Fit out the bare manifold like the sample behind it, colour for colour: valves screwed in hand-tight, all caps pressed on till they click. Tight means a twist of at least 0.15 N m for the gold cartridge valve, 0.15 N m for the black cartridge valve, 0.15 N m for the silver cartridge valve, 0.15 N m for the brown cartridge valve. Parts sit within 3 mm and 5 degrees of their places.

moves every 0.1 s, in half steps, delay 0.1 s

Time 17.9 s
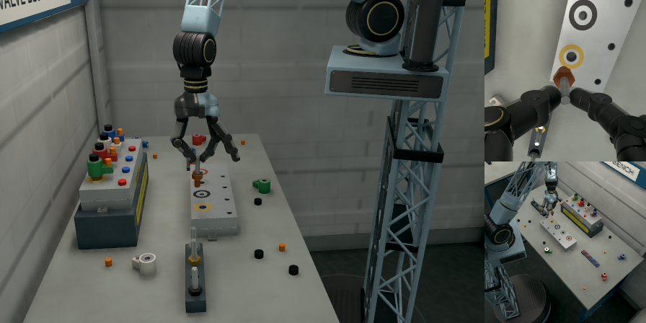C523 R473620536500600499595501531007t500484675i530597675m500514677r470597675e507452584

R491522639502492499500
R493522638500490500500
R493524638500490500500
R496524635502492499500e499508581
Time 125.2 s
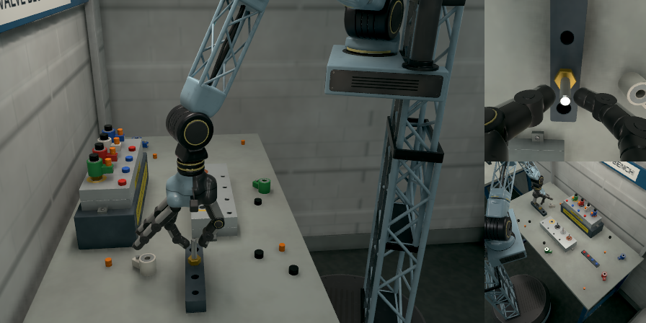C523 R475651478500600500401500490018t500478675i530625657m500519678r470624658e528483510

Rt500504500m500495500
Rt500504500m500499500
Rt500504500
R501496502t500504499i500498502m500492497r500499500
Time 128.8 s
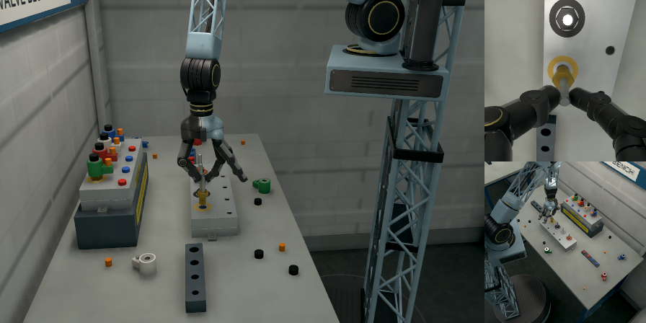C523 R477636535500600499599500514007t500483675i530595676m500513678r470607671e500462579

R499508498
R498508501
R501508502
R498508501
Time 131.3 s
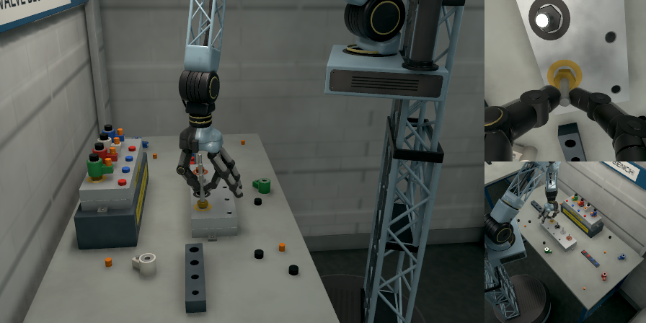C523 R476643534500600499596500472006t500483675i530595676m500513678r470607671e499466570

R498500499500618500500
R498500499500618500500
R498500499500618500500
R498500499500618500500
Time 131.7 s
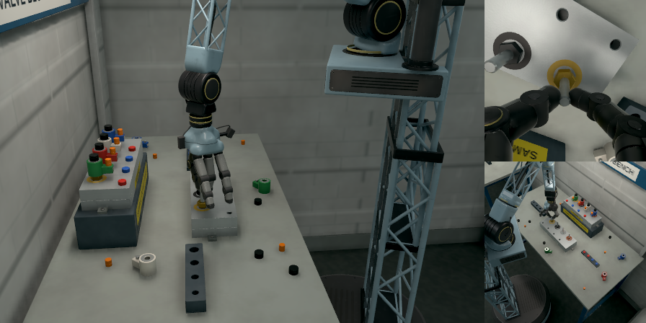C523 R476643534500600500541500409006t500483675i530595676m500513678r470607671e504464560

R498500501500618500500
R498500501500618500500
R498500501500618500500e523502453
R498500501502616499500
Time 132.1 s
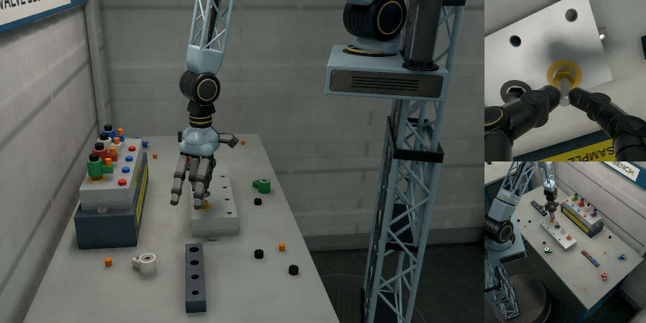C523 R476643534500600499457499410006t500483675i530595676m500513677r470607671e507464552

R501500502502616499500
R501500502500616500500
R501500502500616500500
R501500502500616500500
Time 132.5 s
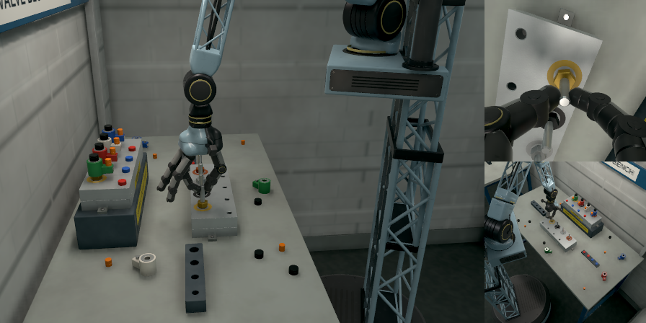C523 R476643534500600500403500474006t500483675i530595676m500513677r470607671e512464543

R501500502500618500500
R502500501500616500500
R502500501500614500500
R501500502500612500500
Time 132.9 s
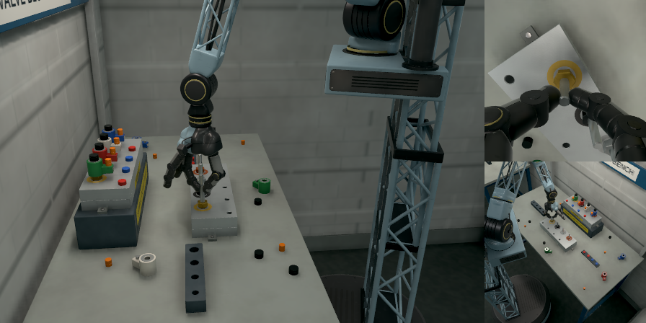C523 R476643534500600500418500557006t500483675i530595676m500513678r470607671e517466534

R502500501500608500500e536522441
R502500499500604500500
R502500499500600500500
R502500499500596500500
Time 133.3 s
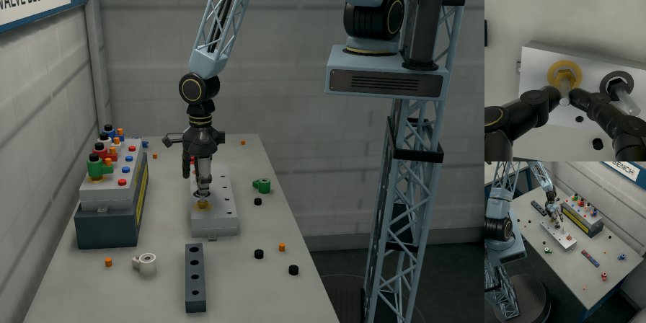C523 R476643534500600500484500599006t500483675i530595676m500513678r470607671e524469523

R502500499500592500500
R500500500500590500500
R500500500500590500500e529526459
R500500500500590500500
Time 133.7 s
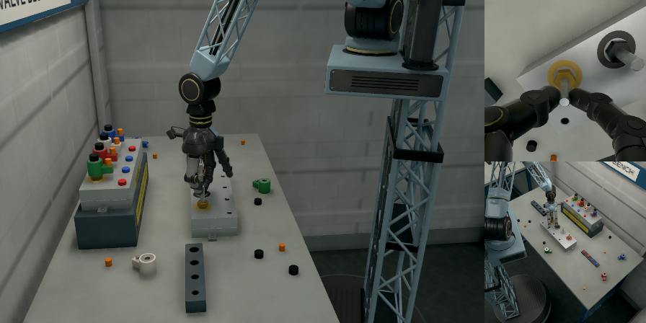C523 R476643535500600500551500586006t500483675i530595676m500513677r470607671e530473514

R501500498500588500500
R499502498500586500500t500517492m500473486
R500502500500562500500t500507497m500488495e515518479
R499502498500534500500t500499500m500499500
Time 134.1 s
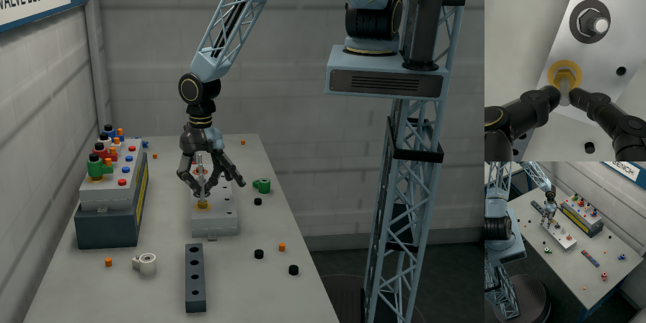C523 R476643534500600500593500538006t500483675i530595676m500513678r470607671e535478508

R500502500500512500500m500501500
R500502500t500499500
Rt500499500
R500500500500500500500t500498500m500501500
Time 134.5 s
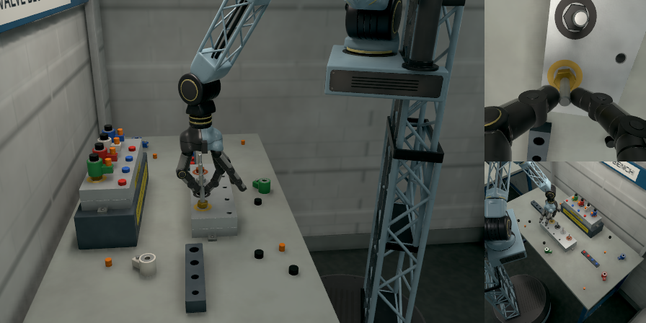C523 R476643534500600500597500522010t500482675i530595676m500515678r470607671e536480506

Rt500496500m500503500
Rt500496500
Rt500498500
Ri500514492m500503500r500509494
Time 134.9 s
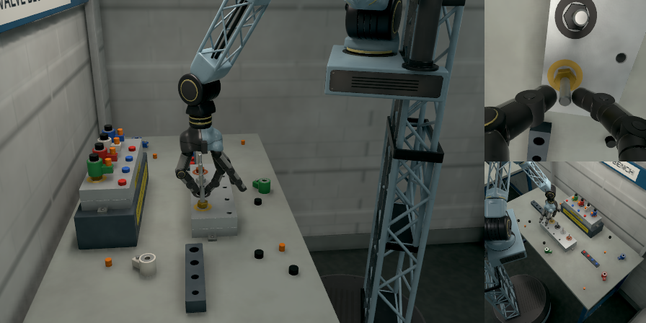C523 R476643534500600500597500522016t500478675i530595676m500518678r470607671e536480506

R501498502500492500500i500517491r500510493
R501498502500480500500i500517490r500509493
R500498500500454500500i500515490r500508494
R500498500500428500500t500500501i500513490e485484521
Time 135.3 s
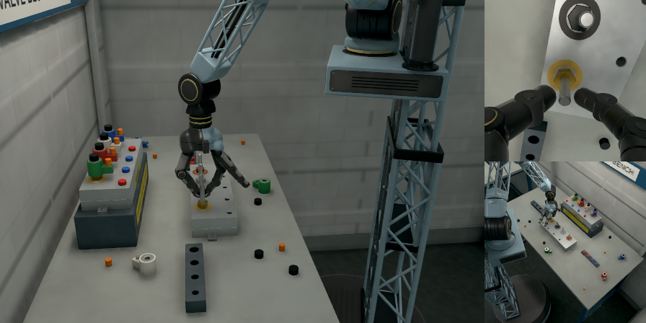C523 R476643534500600500595500533019t500478675i530612667m500520678r470615665e536479507

R500498500500414500500i500511492r500506495
R501500502500412500500r500505496e479480528
R500500500500410500500r500505496
R500500500500408500500i500501499r500505496
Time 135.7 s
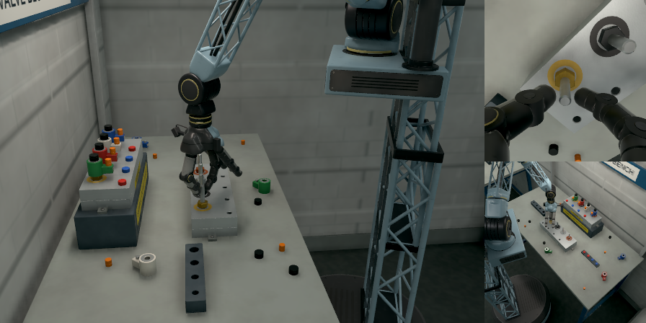C523 R476643534500600500558500582019t500478676i530624657m500520678r470619662e532475512

R500498500500406500500r500505496e473478540
R499498502498404501500
R499498502500402500500e470480545
R499498502500400500500
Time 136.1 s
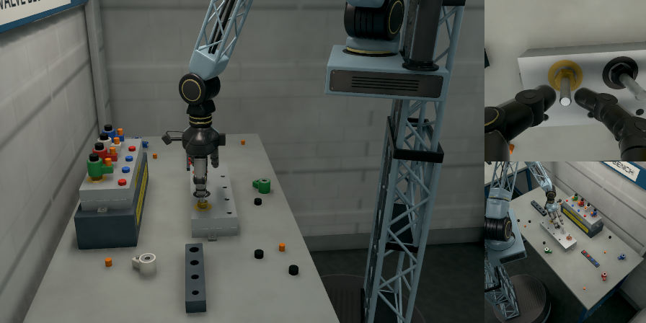C523 R476643534500600500491500600019t500478676i530625657m500520678r470623658e526470521

R501500498499396498500r500502498
R502500499499392498500
R501500502500388500500e471486547
R501498502500386500500r500503497
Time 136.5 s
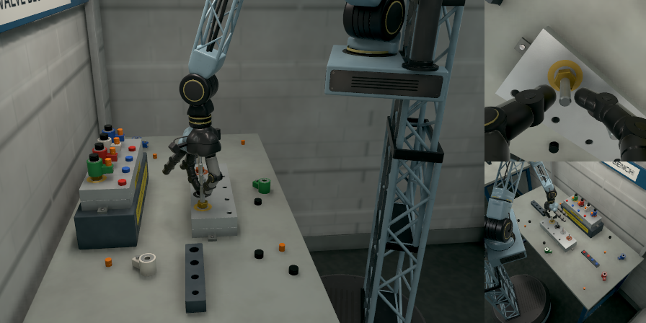C523 R476643534500600500424500565019t500478676i530625657m500520678r470623659e520467530

R500500500499384498500
R500500500499384498500
R500500500498384501500
R500498500498384501500
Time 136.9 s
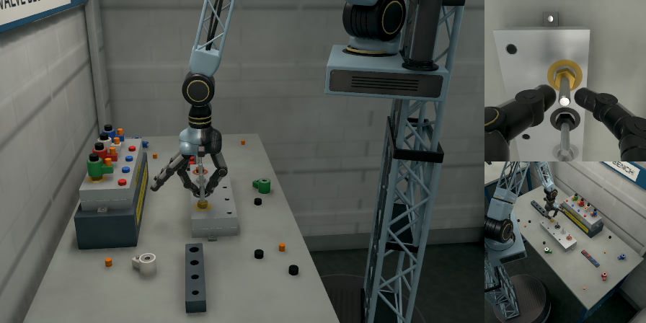C523 R476643534500600501401500484019t500478676i530625657m500520678r470623659e514465540

R500498500500386500500
R500500500500386500500
R500500500500384500500
R499500502500384500500
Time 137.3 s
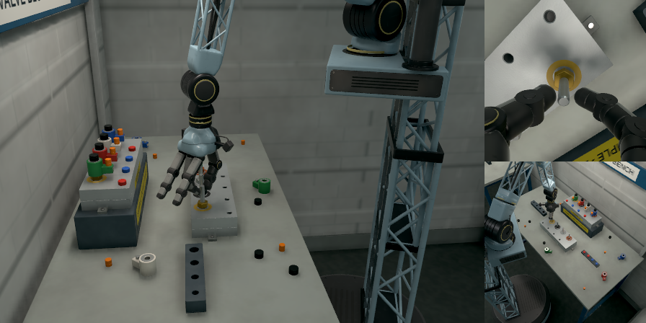C523 R476643534500600500447500415019t500478676i530625657m500520678r470623659e509464549

R499500502500384500500e482502534
R501500502500386500500
R502500499500386500500
R502500499500384500500
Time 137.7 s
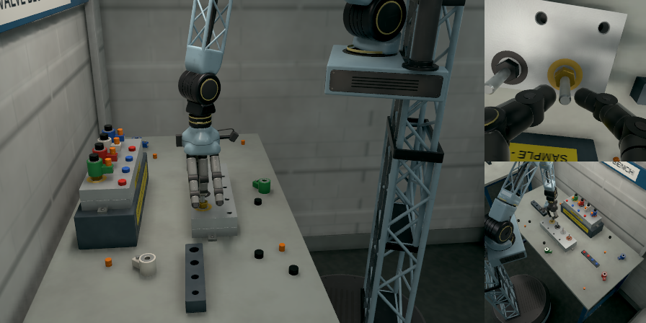C523 R476643534500600500530500405019t500478676i530625657m500520678r470623659e505464557

R501500502500384500500
R501500502500384500500
R501500502500384500500
R501500502500386500500e476512552
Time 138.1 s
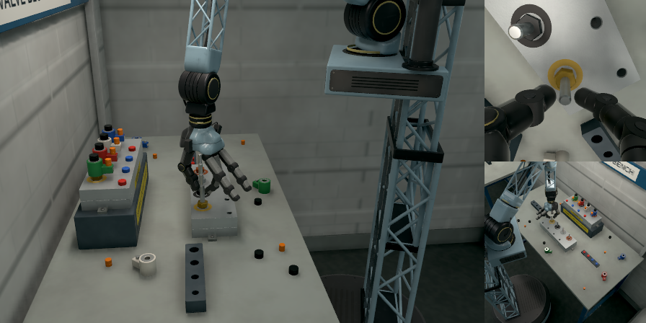C523 R476643534500600500592500461019t500478676i530625657m500520678r470623659e501465566

R500500500500388500500
R502500499500390500500t500502500m500499500r500502498
R500500500500418500500t500505500m500496500
R501500502500456500500t500506500m500495500
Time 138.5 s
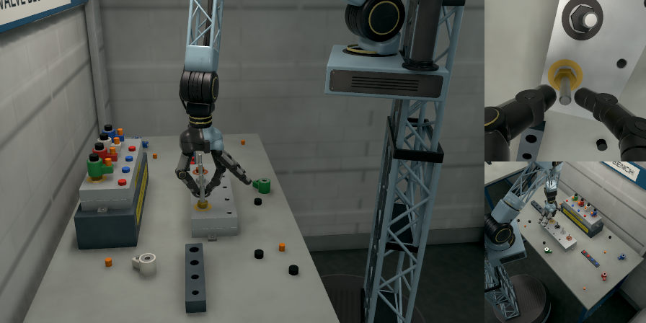C523 R476643534500600500592500540018t500478676i530625657m500520678r470622659e496468577

R502500499500484500500t500506500m500495500
Rt500506500m500495500
Rt500501500m500498500
R501500502t500507497i500498502m500490496r500502498
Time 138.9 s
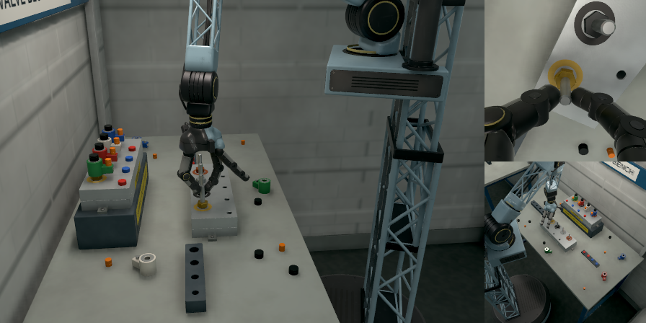C523 R476643534500600500586500551010t500483677i530625657m500516679r470622660e494469580

Rt500515493i500493506m500478490r500499501
R501500502499508498500t500523489m500468483r500495504
R502500501498518499500t500522489i500492506m500469483r500492506
R502500501498548501500t500523489i500492506m500468483r500491506
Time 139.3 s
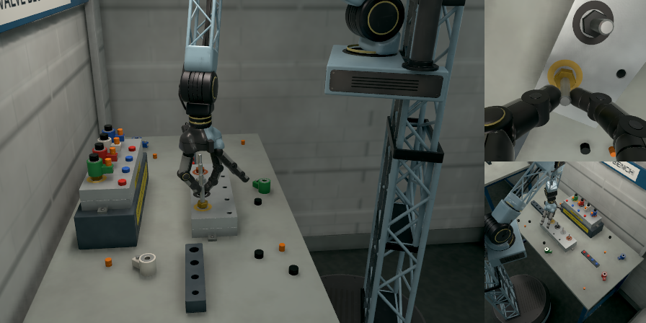C523 R476643534501600500588500548006t500484676i530619662m500514678r470618663e494469581

R502500501500580500500i500492506r500492506e522484449
R502500499502604499500i500492505r500492505
R502500499502614499500i500492505r500492505
R502500499500618500500i500492505r500495503
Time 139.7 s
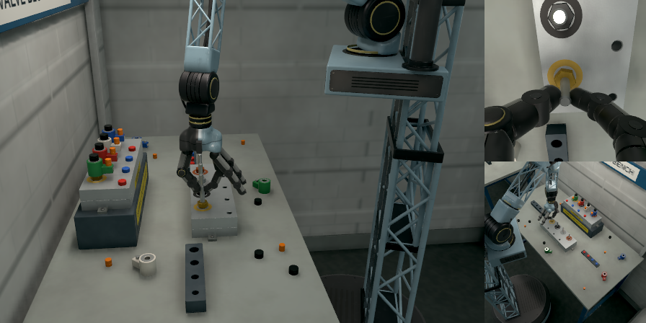C523 R476643534500600499599500490006t500484676i530609669m500514678r470608670e498467573

R502500499500618500500i500492505r500495503
R502500499502618499500i500492505r500495503
R500500500502618499500
R500500500500620500500
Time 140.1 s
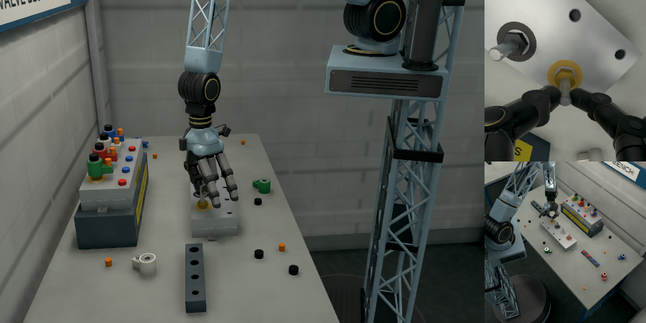C523 R476643534500600500557500418006t500484676i530600674m500513677r470602674e502465563

R502498499500620500500
R500498500500618500500
R500500500500616500500
R500498500500616500500
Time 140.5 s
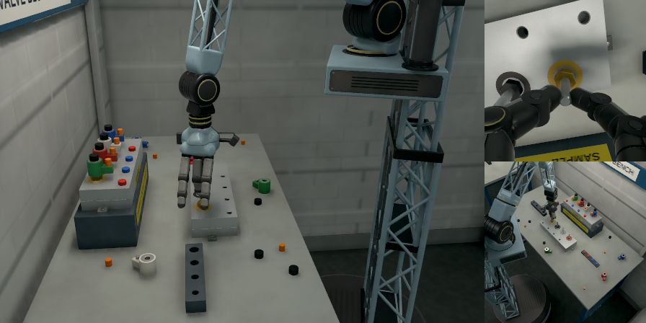C523 R476643534500600500474500404006t500484676i530598676m500514678r470600675e506464554

R500498500502618499500
R500498500502618499500
R500498500500616500500e525502454
R500498500500616500500
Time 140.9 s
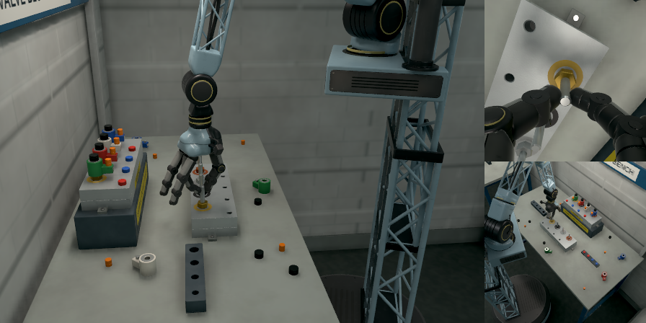C523 R476643534500600500409500458006t500484676i530598676m500514678r470600675e510464546

R500498500500616500500
R500498500500616500500
R501498502500616500500
R501500502500616500500
